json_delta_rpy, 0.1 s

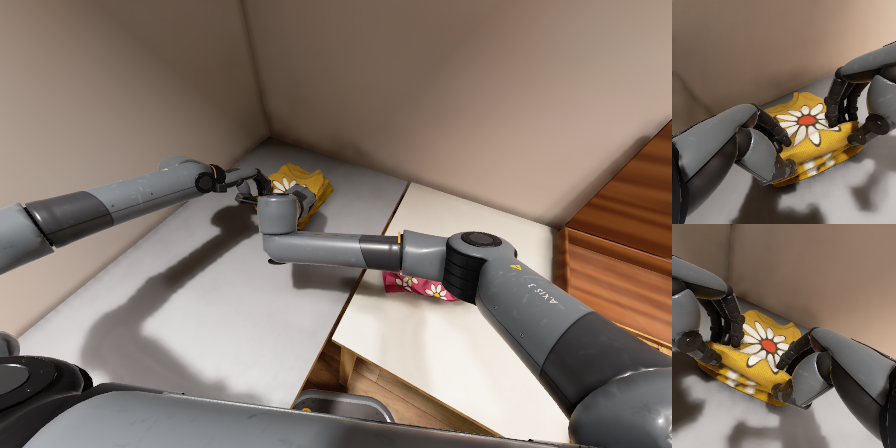R 580 175 848, 24 23 -94, 92 -36 14, 21, tips 17 28 124, 25 65 125, 6 66 125, -14 65 121. L 616 271 852, 3 -35 -94, -93 34 -15, 20, tips 17 -29 124, 25 -65 124, 6 -65 124, -14 -65 121. Base. Camera 126 8 1372, 62 7 -78, 11 -99 0

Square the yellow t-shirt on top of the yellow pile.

{"right": {"position": {"x": -1.3, "y": 0.2, "z": 0.8}, "rotation": {"roll": 0.4, "pitch": 0.8, "yaw": 0.0}, "grip": 0.26}, "left": {"position": {"x": -0.3, "y": 0.2, "z": -0.6}, "rotation": {"roll": 0.3, "pitch": 0.7, "yaw": 0.0}, "grip": 0.26}}
